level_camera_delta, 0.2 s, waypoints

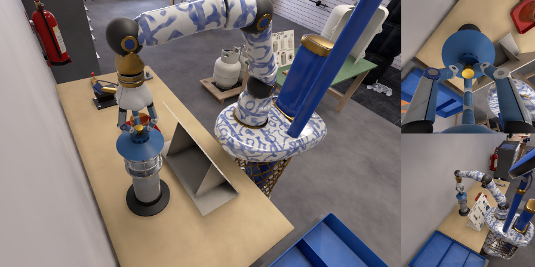R -131 444 444, 1 100 -2, 61 1 79, 21, tips 0 -19 146, 16 9 146, -16 9 147. Base. Camera 839, 7 71 70, 99 -10 0

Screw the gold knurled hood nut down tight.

R500500500500500500485t500506497i491495496m509493495 B500500500
